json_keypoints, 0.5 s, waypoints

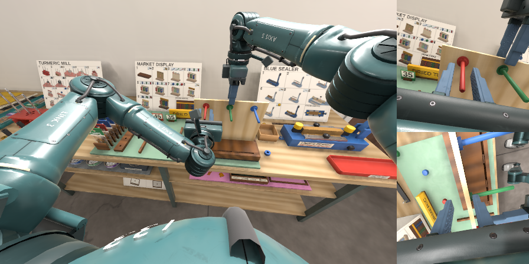R 578 10 251, -1 0 -100, -99 -14 1, 35. L 505 93 220, 99 14 0, 14 -99 0, 30. Base. Head 14 42. Camera 111 20 487, 72 18 -67, 24 -97 0
{"right": {"points": [579.0, 10.0, 370.6, 605.4, 14.1, 250.4, 551.1, 6.4, 250.8]}, "left": {"points": [386.4, 76.3, 219.3, 508.7, 68.2, 219.5, 501.7, 117.7, 219.6]}, "base": [0.0, 0.0, 0.000], "head": [0.245, 0.731]}

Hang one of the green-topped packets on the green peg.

{"right": {"points": [570.5, -13.8, 396.9, 595.9, -10.5, 276.5, 541.6, -18.2, 277.3]}, "left": {"points": [349.0, 67.9, 219.3, 471.2, 58.0, 218.4, 464.9, 107.6, 218.5]}, "head": [0.247, 0.732]}
